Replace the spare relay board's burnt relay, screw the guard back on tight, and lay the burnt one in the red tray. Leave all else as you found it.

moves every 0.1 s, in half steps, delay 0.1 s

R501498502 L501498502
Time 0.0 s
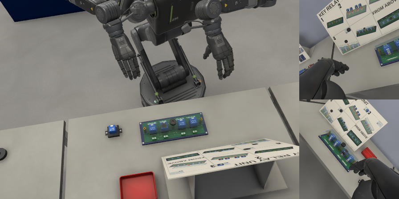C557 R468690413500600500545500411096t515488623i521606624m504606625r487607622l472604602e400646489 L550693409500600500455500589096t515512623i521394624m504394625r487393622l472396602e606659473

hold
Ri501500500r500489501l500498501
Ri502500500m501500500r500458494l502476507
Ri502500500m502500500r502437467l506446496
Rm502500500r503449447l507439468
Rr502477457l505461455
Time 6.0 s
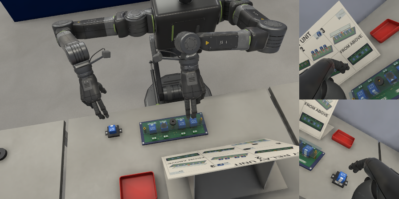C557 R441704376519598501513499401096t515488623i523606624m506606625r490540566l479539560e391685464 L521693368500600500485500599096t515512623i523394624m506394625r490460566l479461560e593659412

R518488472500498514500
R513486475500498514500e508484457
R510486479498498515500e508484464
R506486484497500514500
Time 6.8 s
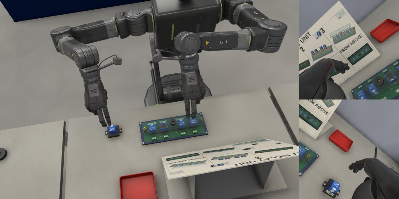C557 R444701367501600500516500401096t515488623i523606624m506606625r490540566l479539560e394682448 L521693368500600500485500599096t515512623i523394624m506394625r490460566l479461560e593658412

R501494502499500503500
hold
hold
hold
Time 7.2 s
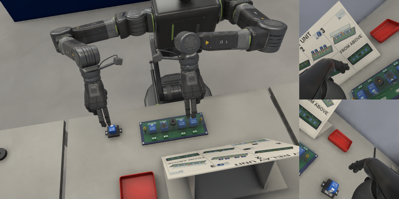C557 R444700367500600500515500401096t515488623i523606624m506606625r490540566l479539560e394681447 L521693368500600500485500599096t515512623i523394624m506394625r490460566l479461560e593658412

hold
R502496503
R503494505
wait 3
R513500501500518500500t500504501i500493501m500496500 L513500506500504500500t500496501i501507501m500504500
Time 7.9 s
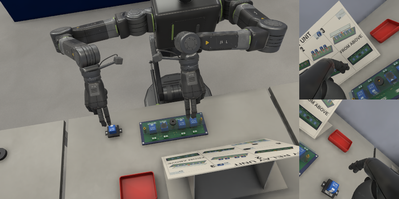C557 R444700367500600500516500401096t515488623i523606624m506606625r490540566l479539560e394681447 L521693368500600500485500599096t515512623i523394624m506394625r490460566l479461560e593658412

R529504501500538500500t500509501i500488501m500491500 L530502509500506500500t500491501i501513501m500509500
R556510498500558500500t500511501i501486501m500488500 L555506515500510500500t500489501i500514501m500512500
R578514495500572500500t500513500i501488500m500488500 L578510519500512500500t500487500i500510500m500512500
R597518492498586501500t500512500i500489500m500488500 L595514522500516500500t500495500i500504500m500505500
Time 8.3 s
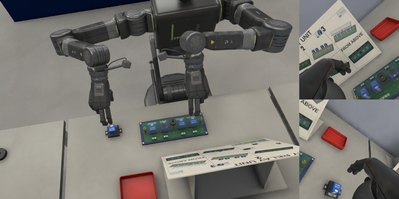C557 R452702366501600501485501401081t515498624i524592626m506596625r490540566l479539560e400679435 L528694370501600500491500600081t515502624i524408626m506404625r490460566l479461560e605661414

R604520493499596503500t500513500i500489500m500488500e601462362 L602516525501518502500t500494500i500503500m500505500e608524535
R607520493501598502500t500514500i500489500m500488500e621434373 L600516526501518502500t500494500e606526544
R599514496501594502500t500512500i500495500m500488500e629400405 L594514525500518500500t500499500i500500499m500501500e595526548
R598510497499596503500t500503500i500495500m500495500e646386428 L595514527500518500500t500496500i500502500m500502500e593532557
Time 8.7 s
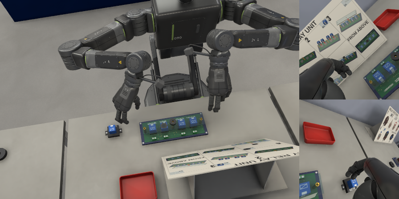C557 R470706365501600501433501426054t515512624i524580626m506583625r490540566l479539560e416672414 L546698374500600500501500600069t515495624i524412626m506410625r490460566l479461560e622665420

R601506495499602503500t500502500m500495500e665394442 L601514528500518500500t500501500i500499500e596534569
R609504492498600501500m500499500e673418458 L607516526500518500500i500500501e594536580
R612502493498590501500t501515498i499492499m500492498r500500498l500500498e669440475 L607516526500518500500i500499500
R598514494498576501500t500502500i500499500m500499500r500499500l501500500e652466486 L600516526500518500500
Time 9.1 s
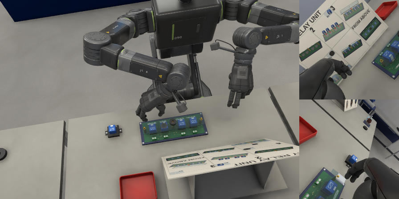C557 R491708363500600501401500486043t515517624i524575626m506575625r490540566l479539560e448651402 L567701379500600499515501599067t515494624i524412626m506412625r490460566l479461560e642672434

R579528497499564498500i500501500r500500501e621490492 L591512523500516500500
R547536499499542498500r500500501l500500501e575512490 L568510518502512499500
R519532500499520498500e534518490 L541504512502510499500
R500522500e507514493 L516502506500506500500
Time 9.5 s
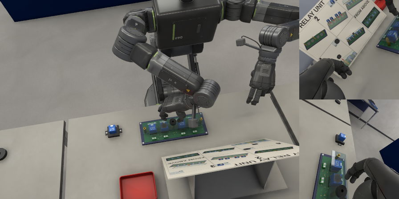C557 R508713362499600500405499532038t515520624i524574625m506574625r490540566l479539560e473648400 L586704384500600500526500597067t515494624i524412625m506412625r490460566l479461560e655678451

R495510503501502497500e499504498 L505500504
R497500502
hold
L498498501
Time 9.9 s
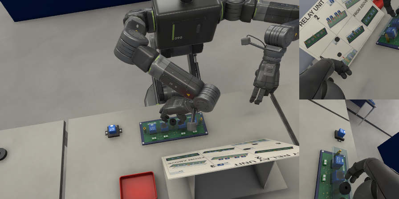C557 R509716362500600500406500535039t515519624i524574625m506574625r490540566l478539560e474649399 L589705384499600500528500596067t515494624i524412625m506412625r490460566l479461560e656678454

hold
hold
R496498500 L497496502
R494498502 L495494503
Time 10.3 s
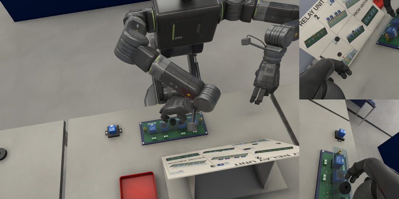C557 R509717362500600500406500535039t515519624i524574625m506574625r490540566l478539560e474649399 L589705384499600500528500596067t515494624i524412625m506412625r490460566l479461560e656678454

hold
hold
hold
R498502501t500504500i500497500m500497500
R498504501t500506500i500495500m500495500
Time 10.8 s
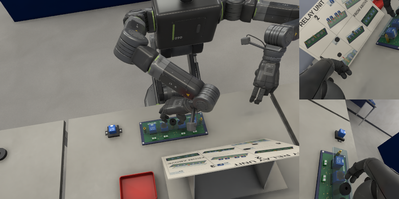C557 R508717362500600500406500535039t515519624i524574625m506574625r490540566l478539560e474649399 L588705384499600500528500596067t515494624i524412625m506412625r490460566l479461560e656678454

R498504501i500495500m500495500
Rt500505500i500495500m500495500
Rt500504500i500495500m500495500
R498498501t500504500i500495500m500495500
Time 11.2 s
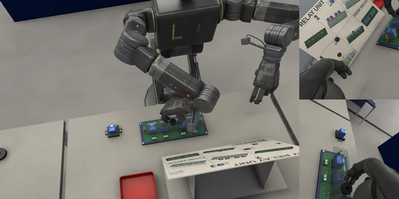C557 R508717362500600500406500535028t515525624i524569625m506568625r490540566l478539560e474650399 L588705384499600500528500596067t515494624i524412625m506412625r490460566l479461560e656678454

Rt500504500i500495500m500495500
Rt500499500i500499500m500498500
Rt501510497i499494498m500496498r500500499l501500499
Rt502521493i498489496m500491495r500500497l501500497
Rt503528489i498485495m500487494
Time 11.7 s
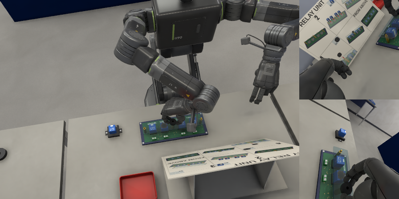C557 R508717362500600500406500535020t515529624i524565626m506564625r490540566l479539559e474650399 L588705384499600500528500596067t515494624i524412625m506412625r490460566l479461560e656678454

R498498501498494501500r500500497l501500497
R498496501498470501500t503526490r500500497l501500497
R497496502499442498500r500500497
R496496500499412498500i497485495r500500497l500500498
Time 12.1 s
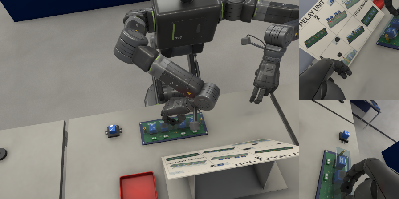C557 R508718362499600500402499522018t515531624i524565625m507563625r490540562l479539555e473649399 L589705384499600500528500596067t515494624i524412625m506412625r490460566l479461560e656678454

R497496499500392500500r500500497l500500498e451468520
R497496499500382500500
R497498499500380500500r500501498l500501498e419478526 L497498499
R497498499500380500500
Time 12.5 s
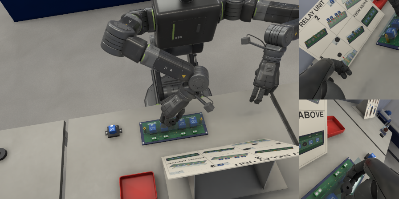C557 R508718362500600500415500448018t515530624i524564625m507563625r490540559l479539553e463643403 L588704385499600500528500596067t515494624i524412625m506412625r490460566l479461560e656678454

R499496498500380500500
R500496500500382500500m499488495r500501499l500501499e391520530
R500498500499380498500
R498498501501390497500e401536535
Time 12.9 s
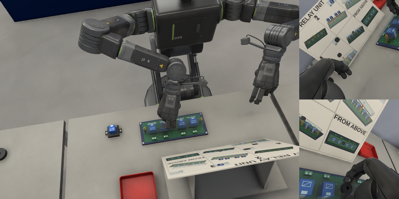C557 R508718362500600500485500401018t515530624i523564625m506563625r490541557l479541552e442644408 L588704384499600500528500596067t515494624i524412625m506412625r490460566l479461560e656678453

R498498501502398499500t504527490r499501499l500501499
R500498500500406500500
R500498500499416498500
R501498502499422498500
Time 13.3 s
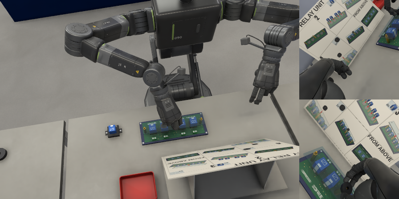C557 R508717362500600500554500416018t516530624i523564625m506562625r490542556l478542551e425652414 L588705384500600500528500596067t515494624i524412625m506412625r490460566l479461560e656678453

R501498502500422500500e477562491
R501498502500420500500
R499498503502418499500
R499498503500410500500
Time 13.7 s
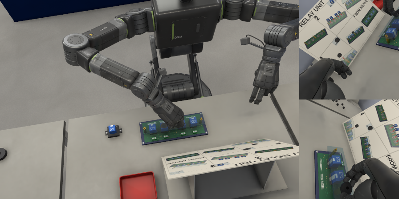C557 R508717361500600500590500457018t516530624i523564625m506562624r490542556l478542551e420663413 L588704384500600500528500596067t515494624i524412625m506412625r490460566l479461560e656678454

R499498503500402500500
R499498503500394500500
R499498503500386500500e579524445
R499498503500382500500t501526490m500490496r500501499
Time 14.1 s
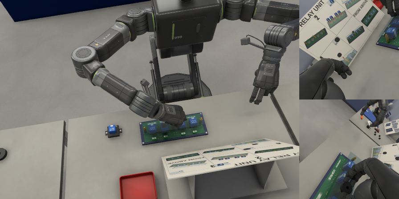C557 R508717361500600500597500526018t516530624i524564625m506562625r490542556l478542551e427673405 L588705384500600500528500596067t515494624i524412625m506412625r490460566l479461560e656678454

R499498503500378500500e610510446
R499498503500392500500
R499498503500438500500
R498498504499478503500
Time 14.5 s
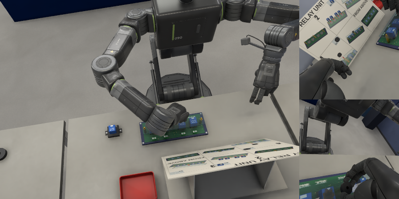C557 R508717361501600501551499586018t516530624i524564625m506562625r490543556l478542550e447675395 L588705384500600500528500596067t515494624i524412625m506412625r490460566l479461560e656678453

R498498504
hold
Rt501524491i498487496m500491496
Rt500511497i499494498m500496498
Rt500499500i500501500m500501500
R498498504500506500500t500499500
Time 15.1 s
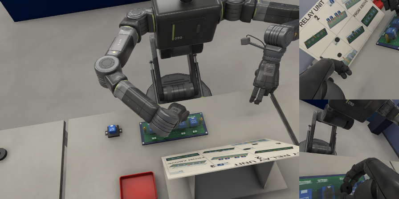C557 R508717361500600501547500588019t516529624i524564625m506562625r490543556l478542550e450675394 L588705384500600500528500596067t515494624i524412625m506412625r490460566l479461560e656678453

R497498502500512500500t500499500i500502500m500502500
R498498501500526500500t500499500i500502500m500502500e476494511
R498498501498544501500t500497500i500504500m500504500
R497498502498572501500t500496500m500505500r500499504l500498504
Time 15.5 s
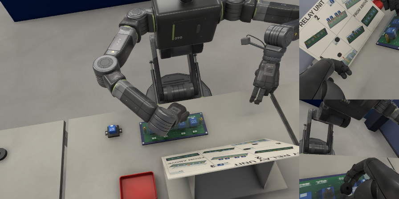C557 R508717362500600501555500583024t516526624i524566625m506565625r490543556l478542550e447675395 L588705384499600500528500596067t515494624i524412625m506412625r490460566l479461560e656678453

R497498502497600499500t500497500l500499503e408492542
R497498502499618498500t500499500m501502500r500498507l501498506
R498498501499620498500r500499503l501499502
R499498503499610498500r500500502l500500502e432470553
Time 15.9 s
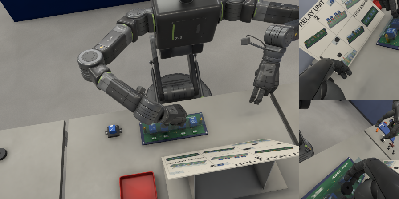C557 R508717362499600500594501533031t515523624i524570625m506569625r490541560l478540554e431673403 L588705384499600500528500596067t515494624i524412625m506412625r490460566l479461560e656678453

R501496502499598498500r500500502l500500502
R501496502499588498500e476446537
R501498502497584499500r500500502
R501496502497582499500r500500502l500500502
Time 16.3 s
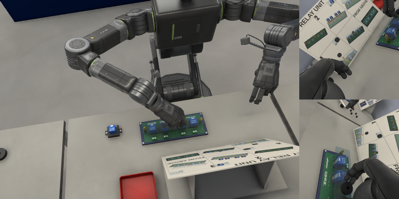C557 R508718362499600501593501462031t515523624i524570625m507569625r490541563l478540557e421665412 L588705384500600500528500596067t515494624i524412625m506412625r490460566l479461560e656678453

R501496502499582498500r500500502
R501496502500584500500e519480493
R501498502500588500500l501499501e528500477
R500498500500594500500
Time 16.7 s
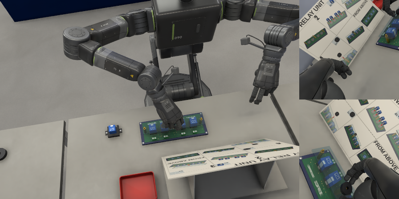C557 R508717362500600501556501417031t515523624i524570625m507569625r490541566l478540559e423657414 L588705384500600500528500596067t515494624i524412625m506412625r490460566l479461560e656678453

R500496500498606501500
R501496502498614501500
R501496502498620501500e609466459
R499498503500622500500
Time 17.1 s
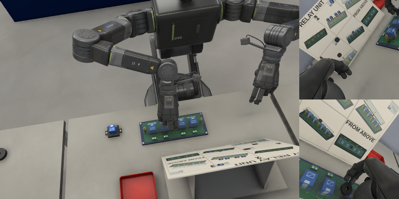C557 R508717362501600500487500401031t515523624i524570625m507569625r490541566l479539560e435653407 L588704384500600500528500596067t515494624i524412625m506412625r490460566l479461560e656678453

R499498503501622502500e610486468
R498500504501622502500e610490475
R498498504501622502500e603486486
R499498506503622501500e599482496
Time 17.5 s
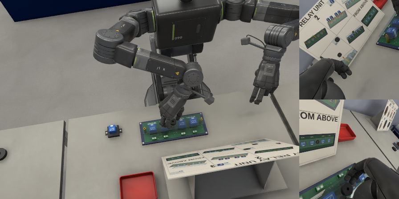C557 R508717361501600499417500445031t515523624i524570625m507569625r490541566l479539560e457649401 L588705384500600500528500596067t515494624i524412625m506412625r490460566l479461560e656678453

R500498504503622501500e582498495
R501496502500604500500
R498498501500562500500
hold
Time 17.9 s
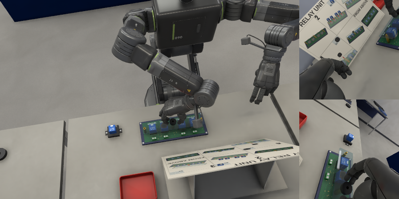C557 R508717362500600499403500525031t515523624i524570625m507569625r490541566l479539560e473649399 L589705384499600500528500596067t515494624i524412625m506412625r490460566l479461560e656678453

hold
hold
R499498503t500501500i500499500
R499500503502500499500t500505500i500495500m500496500
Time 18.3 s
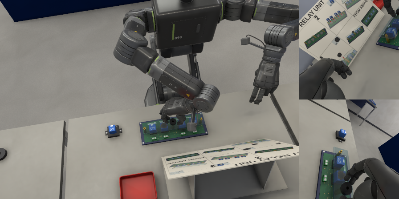C557 R508717362500600500406500534031t515523624i524570625m507569625r490541566l479539560e473650399 L588705384500600500528500596067t515494624i524412625m506412625r490460566l479461560e656678453

R499500503
Rt500505500i500495500m500496500
Rt500504500i500499500m500496500
Rt499500500i500498500m499500500
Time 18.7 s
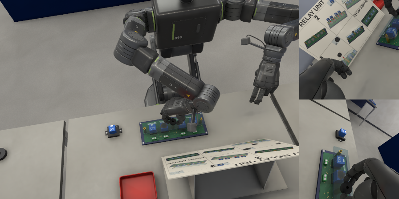C557 R508717362500600500406500534023t516528624i524566626m507566625r490541566l479539560e473650398 L588705384499600500528500596067t515494624i524412625m506412625r490460566l479461560e656678453

Rt500506499i499495499m500498499r500500499l500501499
R498498501500496500500t501512497i499492498m500495498r500500497l500500497
R498498501500472500500l501500497
R498498501500442500500t501512497i499491498m500493498r500500497l501500497
R498498501499410498500r500500497l501501497e468470516
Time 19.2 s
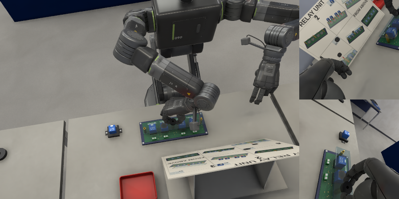C557 R508717362500600501402500522020t516530624i524565626m506565625r490540563l479539557e473650399 L588705384499600500528500596067t515494624i524412625m506412625r490460566l479461560e656678453

R498498501499390498500t500511497i499492498
R498498501500382500500t500512497r500500497l500500498e434470523
R500498500500380500500t501514495i498491497m499492497l500500498
R500498500500378500500t501516495r500501497l500500498e407490526
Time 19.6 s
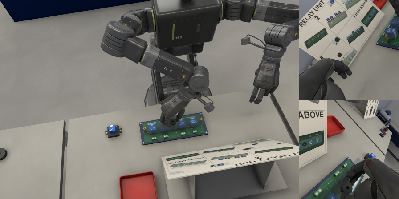C557 R508717362500600500415500448019t515530624i524564626m506565625r490540560l479540554e463644402 L588704384499600500528500596067t515494624i524412625m506412625r490460566l479461560e656678453

R498498501499378498500t502517495m500491497l500501498
R499498503499382498500r500501498e387520532
R499498503500382500500l500501499
R501498502500390500500r499501499l500501499e406538531
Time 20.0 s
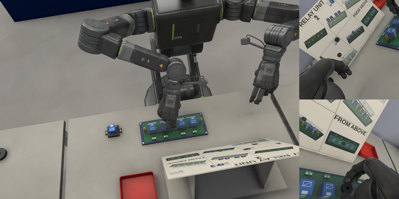C557 R508717362500600500496500400019t515530624i523563625m506565625r490541557l479541552e436646410 L588705384499600500528500596067t515494624i524412625m506412625r490460566l479461560e656678453

R501498502500400500500t502514496i499493498m500493498
R501498502500406500500t502516495i499492498m500493497r500501499l500501499
R501498502501414497500t502517495m500492497r500501499
R501498502501418497500
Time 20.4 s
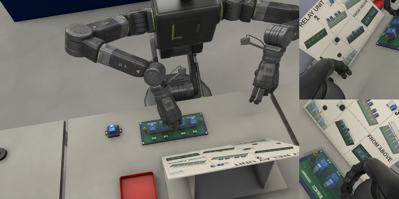C557 R508717362499600500553501415019t515529624i524563625m506564625r490542556l478542551e425653414 L588704384500600500528500596067t515494624i524412625m506412625r490460566l479461560e656678453

R501498502500418500500e477564491
R501498502500418500500
R501498502500416500500
R502498503500410500500
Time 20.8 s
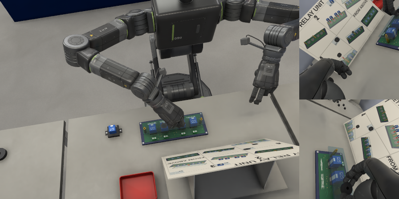C557 R508717362500600501591501458019t516529624i524563626m506564625r490543556l478542551e420664413 L588705384500600500528500596067t515494624i524412625m506412625r490460566l479461560e656679453

R500500504500402500500
R500500504500394500500e560534450
R502498503500386500500
R502498503500382500500e598514445
